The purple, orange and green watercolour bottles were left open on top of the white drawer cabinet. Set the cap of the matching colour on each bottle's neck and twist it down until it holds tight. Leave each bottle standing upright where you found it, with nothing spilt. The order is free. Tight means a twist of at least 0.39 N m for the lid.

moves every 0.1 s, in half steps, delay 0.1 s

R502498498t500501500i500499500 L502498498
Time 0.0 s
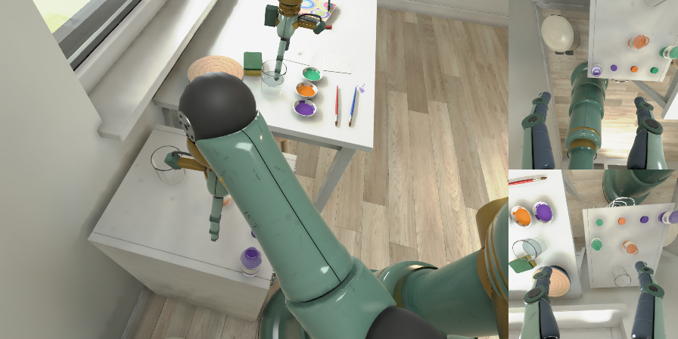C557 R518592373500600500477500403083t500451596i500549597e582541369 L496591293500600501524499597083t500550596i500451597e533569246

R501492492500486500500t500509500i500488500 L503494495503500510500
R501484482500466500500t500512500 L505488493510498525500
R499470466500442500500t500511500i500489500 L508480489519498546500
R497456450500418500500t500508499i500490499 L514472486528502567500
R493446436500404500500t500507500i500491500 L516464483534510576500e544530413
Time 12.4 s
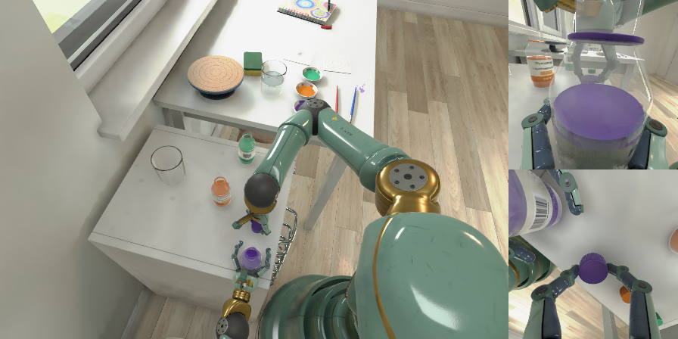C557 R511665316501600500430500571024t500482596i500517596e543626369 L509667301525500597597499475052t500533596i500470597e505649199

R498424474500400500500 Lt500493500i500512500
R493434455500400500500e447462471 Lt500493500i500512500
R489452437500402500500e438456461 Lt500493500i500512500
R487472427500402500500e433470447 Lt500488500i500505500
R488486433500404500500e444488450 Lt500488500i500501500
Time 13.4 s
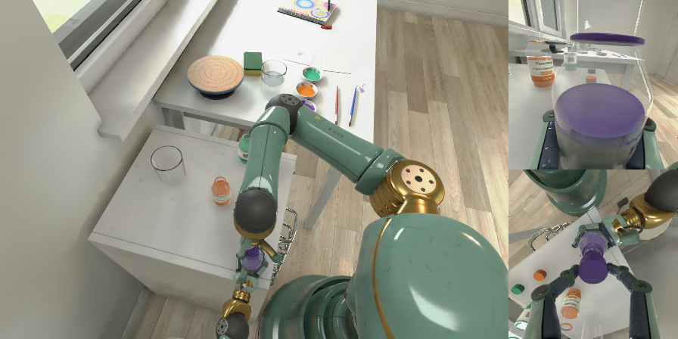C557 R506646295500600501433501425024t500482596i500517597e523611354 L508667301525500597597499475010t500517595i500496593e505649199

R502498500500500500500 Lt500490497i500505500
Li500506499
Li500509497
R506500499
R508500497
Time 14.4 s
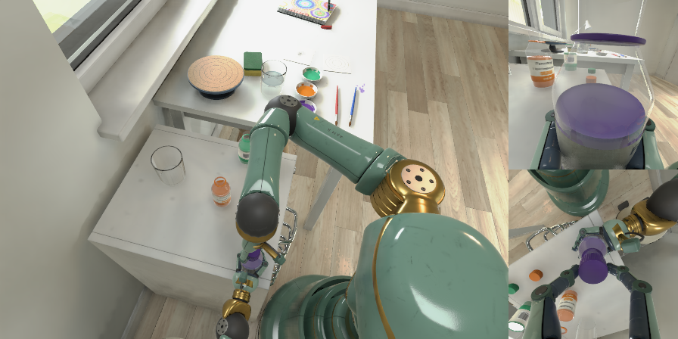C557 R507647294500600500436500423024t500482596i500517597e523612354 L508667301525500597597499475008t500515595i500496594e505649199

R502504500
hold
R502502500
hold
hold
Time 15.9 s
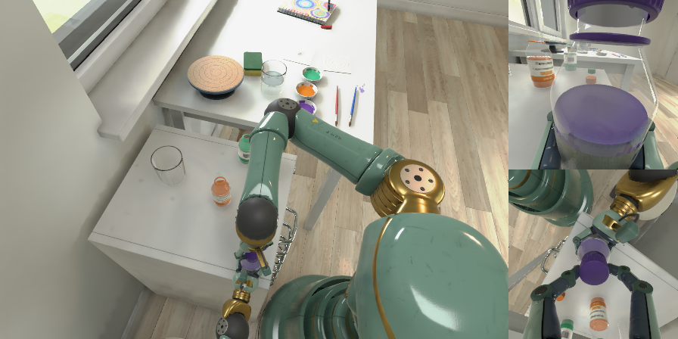C557 R507650294500600500405500469022t500484595i500517596e523614354 L509667301525500597597499475000t500510591i500500590e505649199

R502498498500614500500e500492500
R502498500500614500500
R502498500500612500500
R502498500500612500500
R500498498500614500500
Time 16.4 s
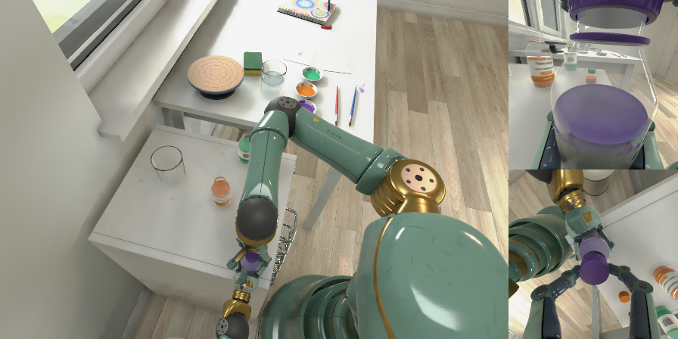C557 R508650293500600500426500568022t500484595i500517596e523613354 L509667301525500597597499475000t500510591i500500590e506649199

R500498498500614500500e497492496
R500496500500614500500
R502496500500614500500
R502496500500612500500 Li500528477
R502496500500612500500
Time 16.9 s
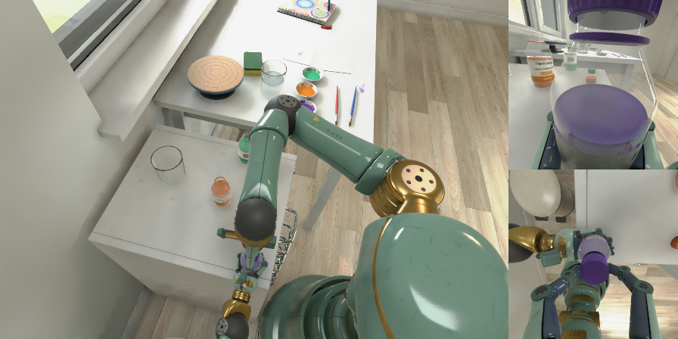C557 R508650293500600500524500597022t500485595i500517595e522612353 L508667301525500597597499475000t500510591i500500590e505649199

R500496502498614500500
R500496502498614500500e505490505
R502496500500614500500
R502496500500612500500
R502496500500608502500 Lt500474480i500528478
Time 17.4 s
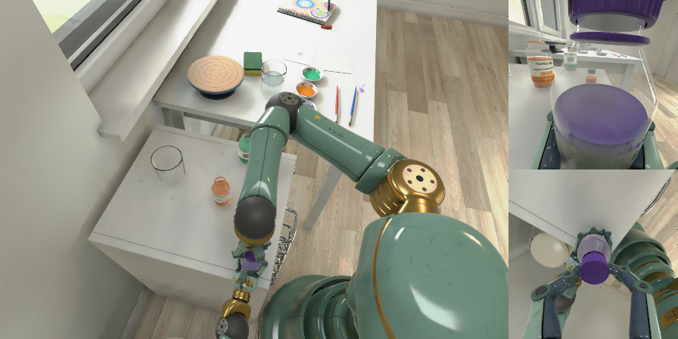C557 R507650292500600499596500526022t500484595i500517596e523610354 L508667301525500597597499475000t500510592i500500590e505649199

R502496502500602502500
R502496500500578500500
R502496500500550500500
R502496500500524500500
R502496500500508500500
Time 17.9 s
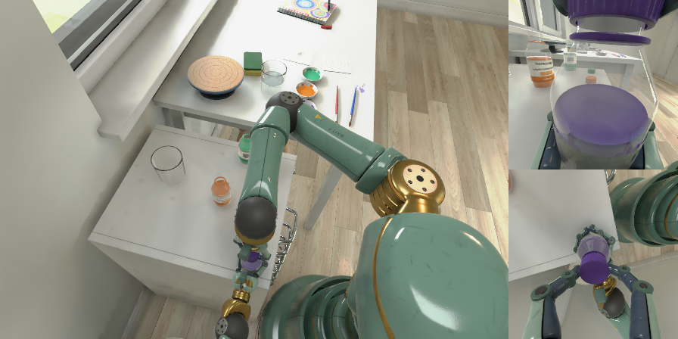C557 R506650293500600500587500450022t500484595i500517596e523610354 L508667301525500597597499475000t500511592i500500591e505649199

Rt500533477i500458455
hold
R502496500500506500500
R502494500500526500500 Lt500473479
R502494500500544500500
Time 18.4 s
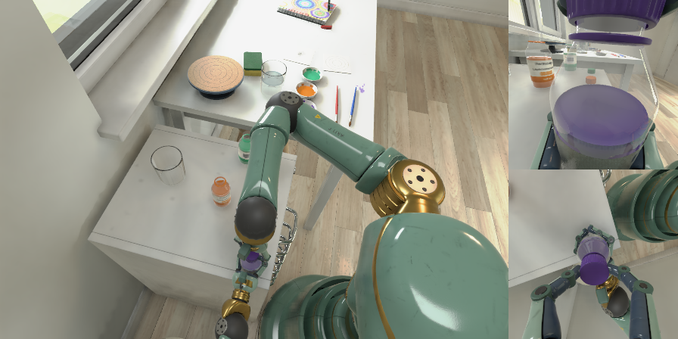C557 R506650293500600500584500446022t500484595i500517595e523610354 L508667301525500597597499475000t500511592i500500591e505649199

R502496500500534502500
hold
R502496500500504500500
hold
R502496500500504500500
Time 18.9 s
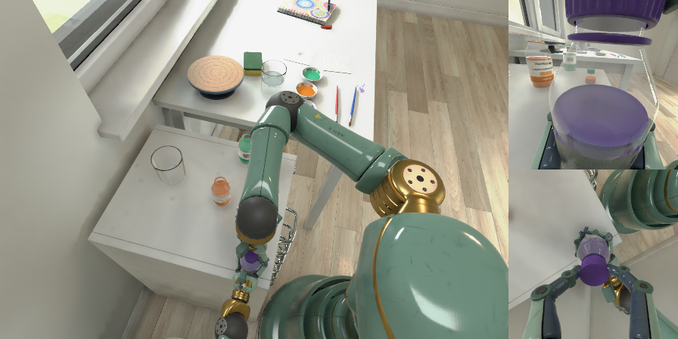C557 R506650293500600500572500430021t500484595i500517595e523610354 L508667301526500597597499474000t500511592i500500591e505649199

R502496500500508500500
R500496500500512500500 Lt500473478i500528479
R500496500500510500500
hold
hold
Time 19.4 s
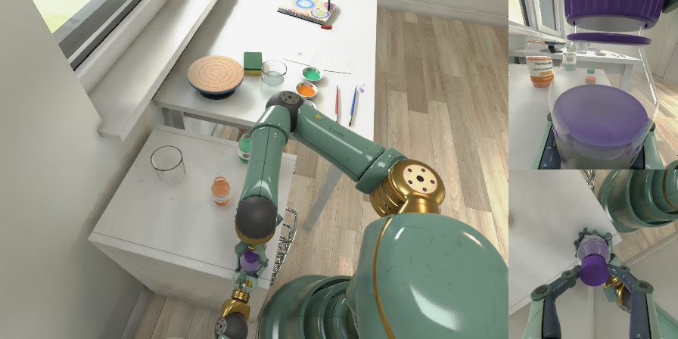C557 R506650293500600500568500427021t500484595i500517595e523610354 L508667301526500597597499474000t500510591i500500591e505649200

R502496498500508500500e500492502
R502496498500512500500
hold
hold
Rt500526485i500462469
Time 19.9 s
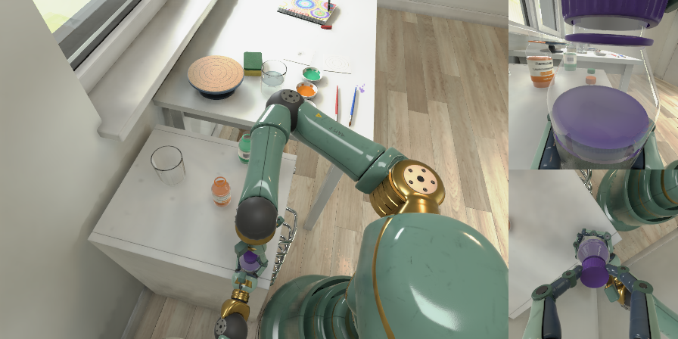C557 R506650293500600500565500424020t500485595i500516595e523608354 L508667301526500597597499474000t500510591i500500591e505649199

Rt500510497i500482493
Rt500499500i500501500
Rt500497500i500503500
Rt500496500i500504500
R502498500t500492500i500506500
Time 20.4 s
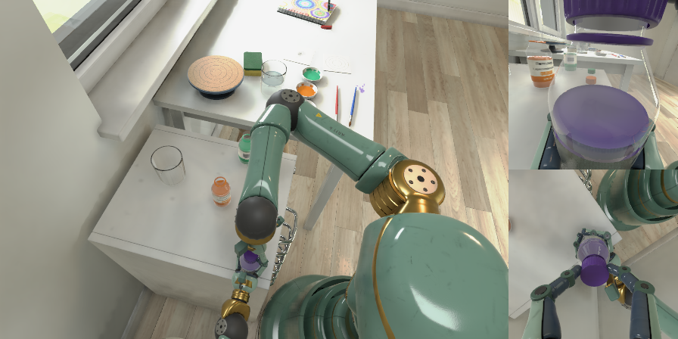C557 R506650293500600500564500423026t500482595i500519596e523608354 L508667301525500597597499475000t500511591i500500591e505649199

Rt500491501i500507501
Rt500494501i500505501
hold
hold
hold
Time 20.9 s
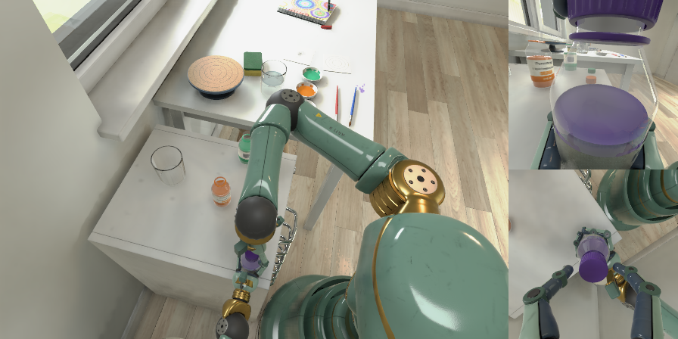C557 R506650293500600500564500423041t500473596i500526597e523608354 L508667301525500597597499475000t500511591i500500591e505649199

hold
hold
R502502500
R500504500
hold
R502500500
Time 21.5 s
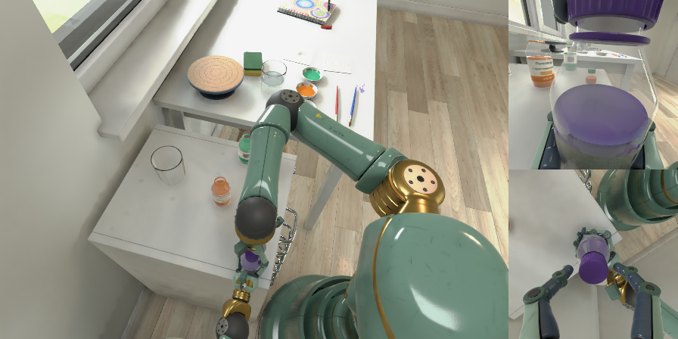C557 R506650293500600500564500423042t500474596i500526597e523609354 L508667301525500597597499475000t500511591i500500591e505649199

Rt500506500i500494500
Rt500512500i500488500
Rt500512500i500488500
Rt500505500i500495500
Rt500512496i500481493
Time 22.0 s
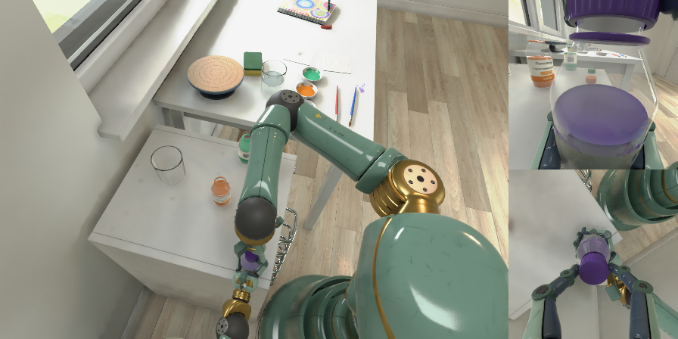C557 R506651293500600500564500423026t500482597i500519597e523609354 L508667301525500597597499475000t500511591i500500591e505649199

Rt500526485i500463475
Rt500535472i500457455
hold
Rt500534473i500457455
hold
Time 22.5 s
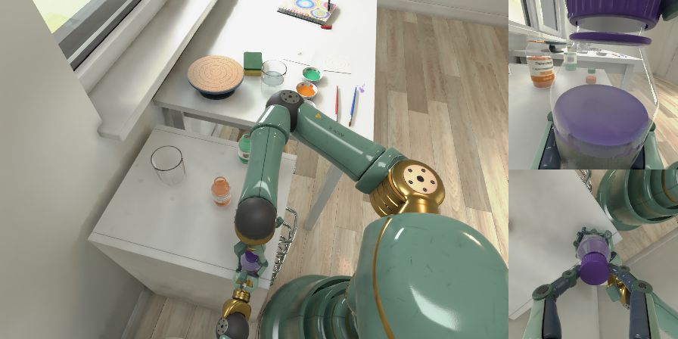C557 R506651293500600500564500423022t500485595i500518596e523609354 L509667301525500597597499475000t500511591i500500591e505649199

hold
hold
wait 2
R502498500500534502500
R502498500500562502500
R502498502500546500500
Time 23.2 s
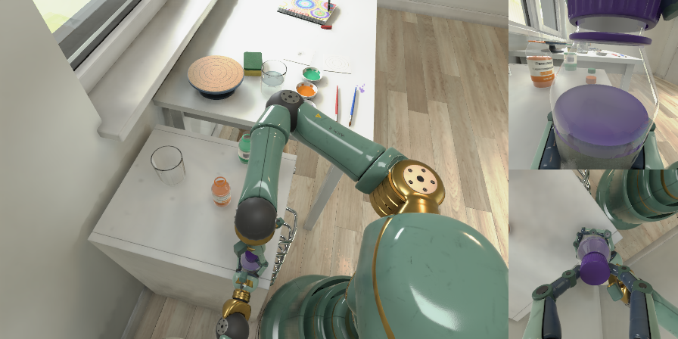C557 R506651293500600500556500417022t500485595i500518596e523609354 L509667301525500597597499475000t500511591i500500591e505649199

hold
Rt500532476i500457454
hold
R500498500500504502500
R500498500500518502500
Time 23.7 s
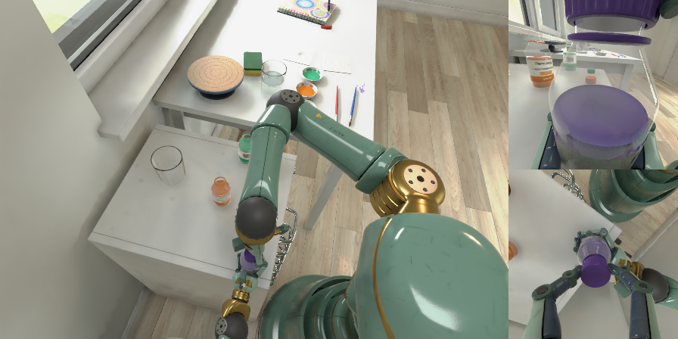C557 R506651293500600500539500408021t500486595i500518596e523609354 L508667301526500597597499474000t500511591i500500591e505649200

R502498500500530500500
R502498500500522500500i500457456
hold
hold
Rt500526484i500460470 Lt500478485i500522485
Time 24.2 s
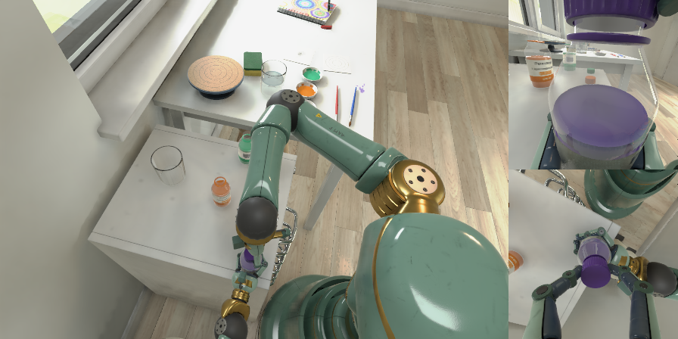C557 R506651294500600500527500404021t500486595i500518596e523609354 L508667301526500597597499474000t500511591i500500591e505649200

Rt500510497i500481494 Lt500492496i500508496
Rt500499500i500501500 Lt500501500i500499500
Rt500497500i500503500 Lt500502500i500497500
Rt500496500i500505500 Lt500503500i500497500
R500498500500502500500t500489500i500510500 Lt500519504i500476504
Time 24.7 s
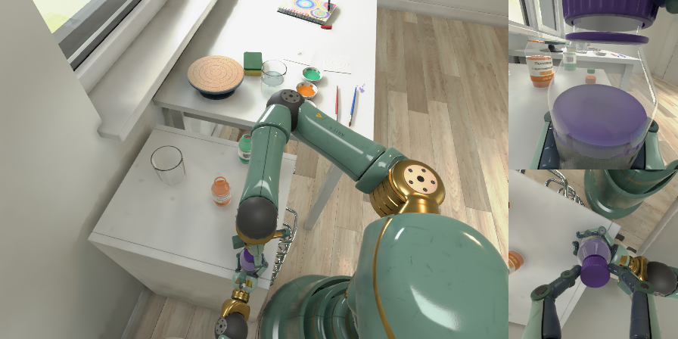C557 R506651294500600500526500404026t500483595i500520596e523609354 L508667301526500597597499474007t500514592i500496592e505649200

R502498500t500488501i500508500 Lt500529503i500461503
Rt500492501i500505500 Lt500532501i500459501
Lt500513500i500480500
Lt500498501i500496500
R502496500500496500500 L502498498t500497501i500499501
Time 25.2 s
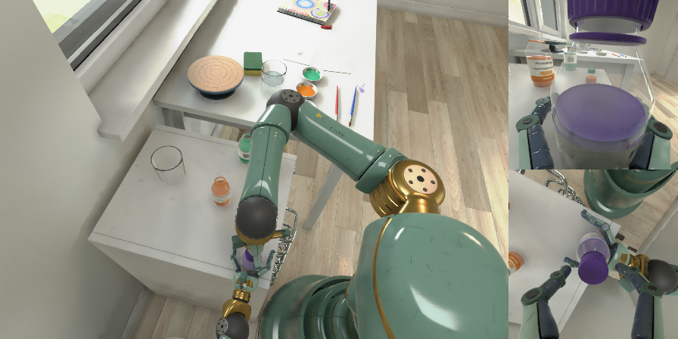C557 R506651294500600500525500403046t500471596i500528596e523609354 L509667301525500597597499475078t500546595i500457596e505649199

R502482500500478500500 L498496484t500506501i500493501
R503466504500456500500 L492496463500502500500
R509458531500428500500 L484492432500504500500
R516458564500408500500 L471486411
R522472594500398500500 L446478433500504500500
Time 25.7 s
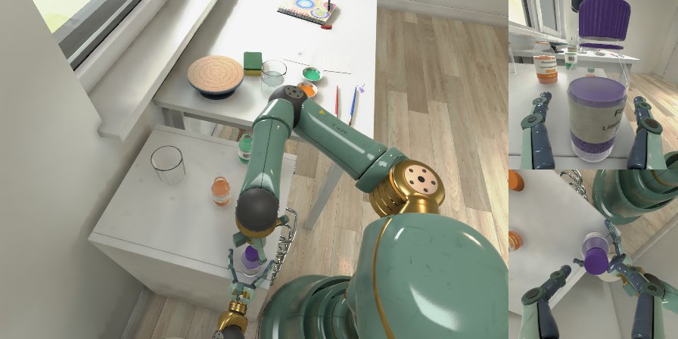C557 R507645296500600500555500417046t500471596i500528596e526606357 L506666292526500597597499474083t500549597i500451597e507645193

R524490610500396500500 L421472475
R526498617500396500500 L415468527500504500500
R528504617500394500500e615510552 L419468567
R528524609500394500500 L426472590500504502500
R526550593500394502500 L438478600
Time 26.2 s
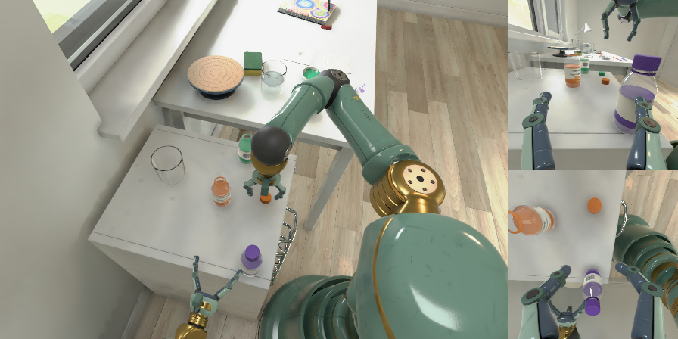C557 R513642325500600499600500498046t500471596i500528596e552609374 L487659291529500596596499471083t500550597i500451597e500637196

R515580558500394502500 L470490608500502500500
R506598523502396500500 L504502609500502500500
R501592506502398500500 L520508594500502500500
R502574500500406500500 L523510571500502500500
R501550496500430502500 L519506548500502500500
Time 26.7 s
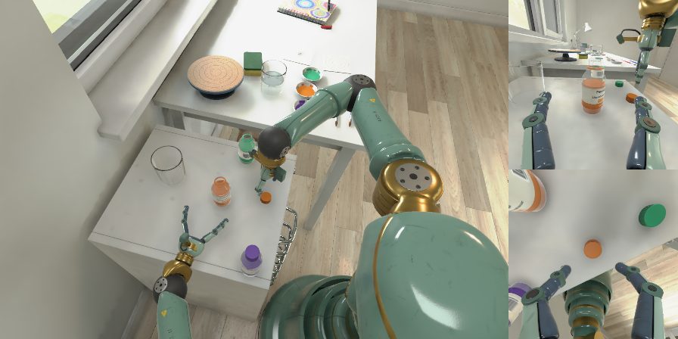C557 R517663339501600500558500581046t500471596i500528596e567616377 L480658319532500595595499468083t500550597i500451597e492639223

R501530496500454502500 L512502527
R502512498500478500500 L508500511
R502502498500494500500
hold
hold
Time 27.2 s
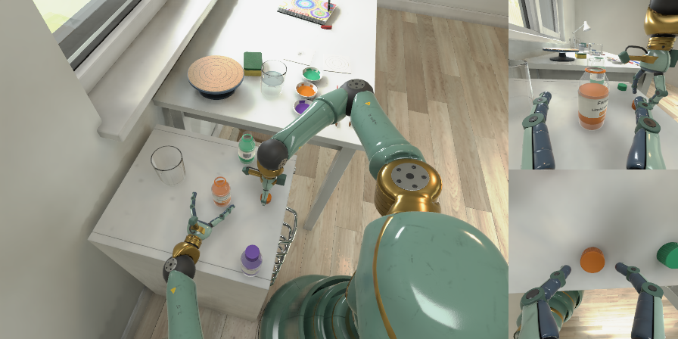C557 R518671339501600500524500597046t500471596i500528596e567619377 L483659326533500594594499467083t500550597i500451597e493640230

R500498498500500500500
hold
L501498496
L499498494
hold
hold
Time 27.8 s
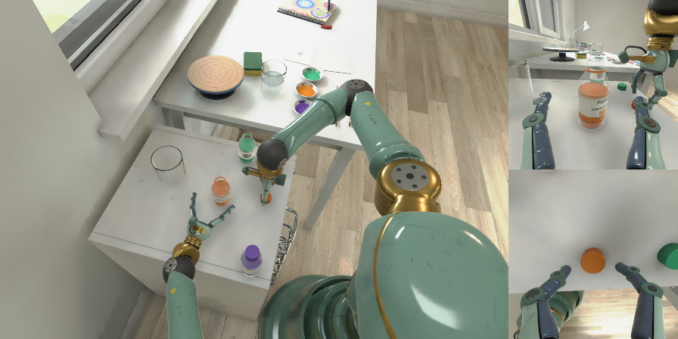C557 R517671339501600500524500597046t500471596i500528596e567619377 L483659326533500594594499467083t500550597i500451597e493640230

R502498500
hold
R502504498 L504502501
R504516497 L507508507
R504522497t500502500i500497500 L511516521
R504518497t500507499i500490499 L517526536
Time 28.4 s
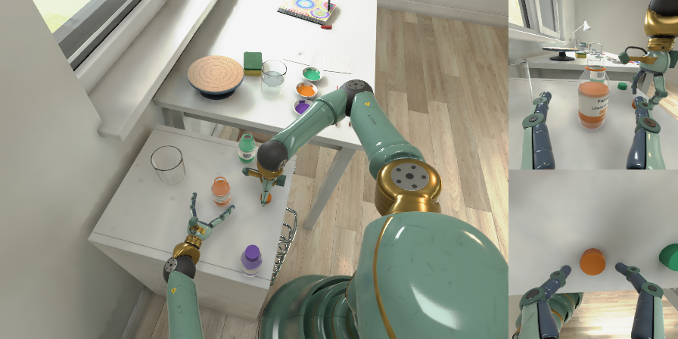C557 R518673339500600500524500597046t500471596i500528596e567619377 L483660327533500594594499467083t500550597i500451597e493641231

R502510498t500511500i500489500 L521528545
R502504498t500512500i500488500 L524524551
Rt500511501i500490501 L522516549t500495500i500505500
Rt500502499i500495499 L518508542
Rt500506497i500487495 L513502530
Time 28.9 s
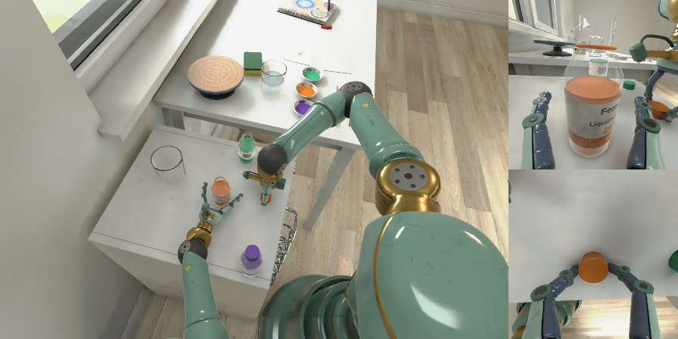C557 R518676339501600500524500597026t500482597i500518597e567620377 L488667339533500594594499467083t500549597i500452597e497645244

Rt500511495i500481492 L509500521t500498500
R502490498500488500500i500483493 L506498511t500495501i500508502
R502474498500466500500t500514496i500483494 Lt500498500i500504500
R500448498500440500500 Lt500490499i500511499
R496416499500416500500 L501498496t500491499i500508499
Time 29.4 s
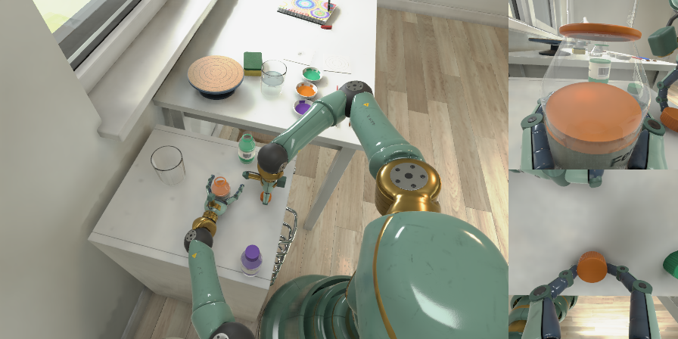C557 R518673339501600500512500599024t500481596i500516596e567620377 L490668345533500594594499467070t500542597i500460598e499646250

R478406499500402500500i500482493e478470499 Lt500491499i500509499
R449414498500396500500e448474494 Lt500494500i500511500
R422430493500394500500e423482485 Lt500495500i500512500
R408446492500394500500e416486478 Lt500495500i500512500
R410460493500396500500 Lt500494500i500512500
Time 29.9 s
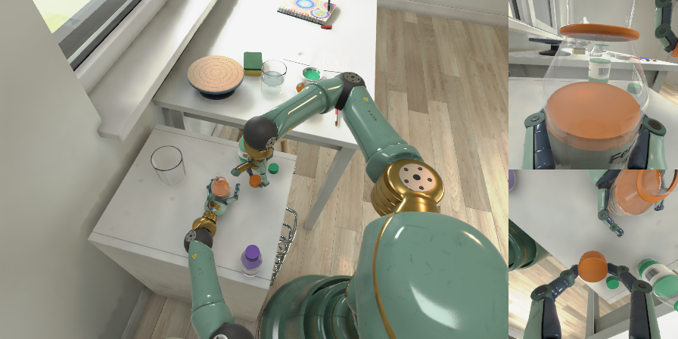C557 R507652340501600500430501571024t500482596i500517596e557613376 L490668345533500594594499467045t500530597i500474597e499646249

R424470495500400502500 Lt500493500i500512500
R445482496500416502500 Lt500491500i500512500
R467496497500442500500 Lt500488500i500501500
R486502498500468500500 Lt500498499i500503498
R496502499500486502500 Lt500497498i500510495
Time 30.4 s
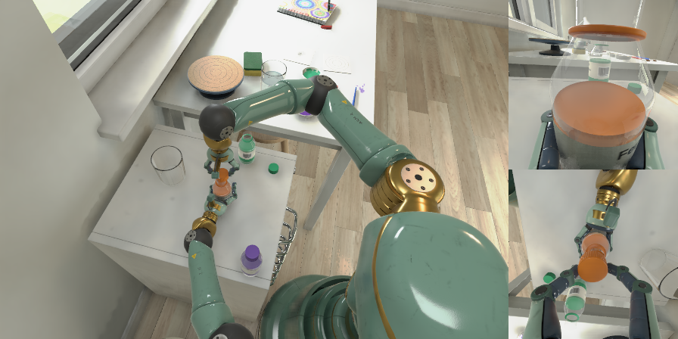C557 R488646339501600500400501498024t500482596i500517596e542612370 L490668345533500594594499467020t500519597i500488597e499646250

Lt500495497i500519491
Lt500491497
Lt500489497i500511496
Lt500491498i500507499
hold
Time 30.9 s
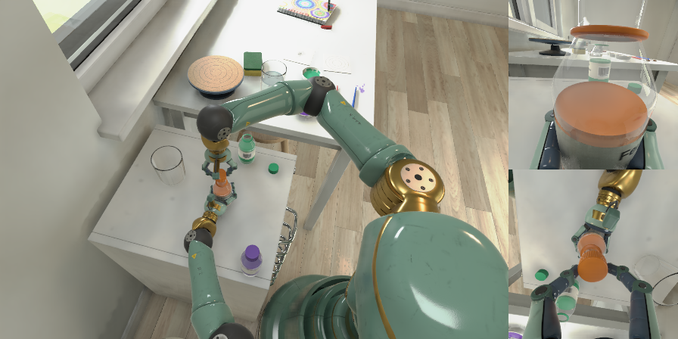C557 R487646339500600500400500492024t500482596i500517596e542612369 L490668345533500594594499467007t500515594i500497592e499646250

R503498495 Li500509497
hold
hold
hold
R504500497
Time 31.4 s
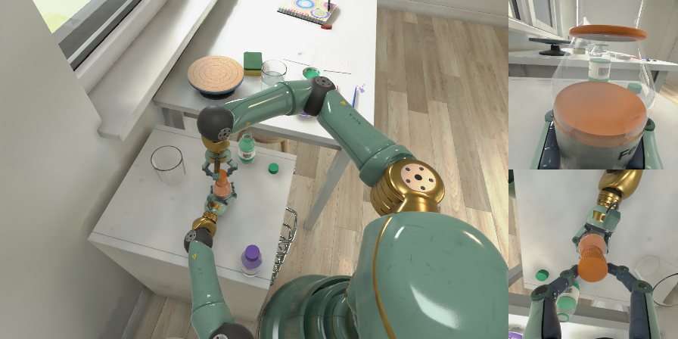C557 R488646339500600500400500492024t500482596i500517596e542612369 L490668345533500594594499467008t500514594i500495594e499646249

R506500497
R504502497
R502502498
R502504498
R502504498
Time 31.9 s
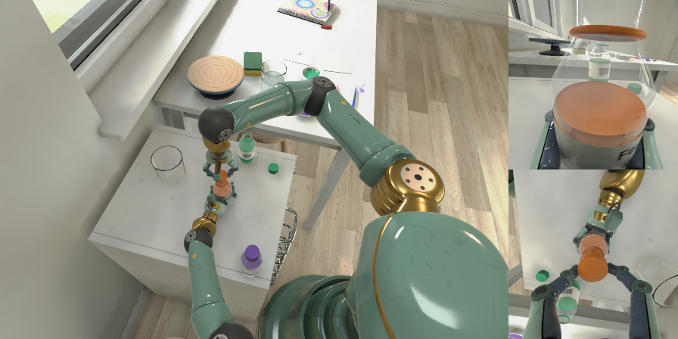C557 R488647339500600500400500492024t500482596i500517596e542612370 L490668345533500594594499467007t500514594i500495594e499646249

R502504498
R502504498
R502504498
hold
hold
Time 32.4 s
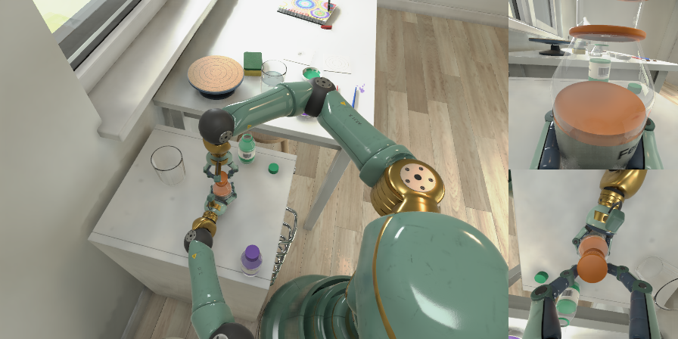C557 R488648339500600500400500492023t500482596i500516596e542613370 L490668345533500594594499467007t500514594i500495594e499646250

hold
R502494498
R502490498
R502490498
R502492498
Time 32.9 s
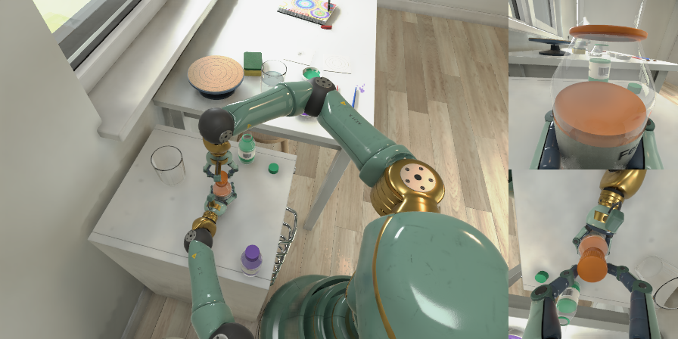C557 R488647339500600500400500492023t500482596i500516596e542612370 L490668345533500594594499467007t500514594i500495594e499646250

hold
hold
hold
R500498500
hold
